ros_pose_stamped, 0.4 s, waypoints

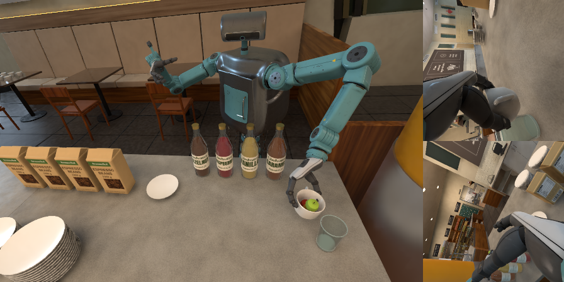R 476 -32 450, -34 92 17, 82 38 -43, 96, tips 15 -12 123, 21 106 124, 4 106 125. L 369 616 114, 33 62 -71, -90 42 -6, 71, tips 16 -5 125, 22 -89 126, 4 -92 125. Camera 826 798 685, -43 -69 -58, -80 59 -9
right_pose: {position: {x: 0.4759, y: -0.0323, z: 0.4499}, orientation: {x: -0.475, y: -0.433, z: -0.286, w: 0.710}}
right_gripper: {position: 0.0960}
right_thumb: {thumb_x: 0.0150, thumb_y: -0.0119, thumb_z: 0.1231}
right_index: {index_x: 0.0212, index_y: 0.1056, index_z: 0.1243}
right_middle: {middle_x: 0.0040, middle_y: 0.1061, middle_z: 0.1253}
left_pose: {position: {x: 0.3688, y: 0.6163, z: 0.1143}, orientation: {x: -0.506, y: 0.775, z: 0.181, w: 0.332}}
left_gripper: {position: 0.0707}
left_thumb: {thumb_x: 0.0158, thumb_y: -0.0048, thumb_z: 0.1249}
left_index: {index_x: 0.0221, index_y: -0.0889, index_z: 0.1257}
left_middle: {middle_x: 0.0041, middle_y: -0.0921, middle_z: 0.1255}

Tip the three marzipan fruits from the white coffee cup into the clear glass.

right_pose: {position: {x: 0.4757, y: -0.0327, z: 0.4499}, orientation: {x: -0.475, y: -0.434, z: -0.286, w: 0.710}}
left_pose: {position: {x: 0.3857, y: 0.6227, z: 0.1284}, orientation: {x: -0.619, y: 0.732, z: 0.125, w: 0.256}}
left_gripper: {position: 0.0557}
left_thumb: {thumb_x: 0.0165, thumb_y: -0.0449, thumb_z: 0.1180}
left_index: {index_x: 0.0206, index_y: -0.0640, index_z: 0.1236}
left_middle: {middle_x: 0.0053, middle_y: -0.0760, middle_z: 0.1235}
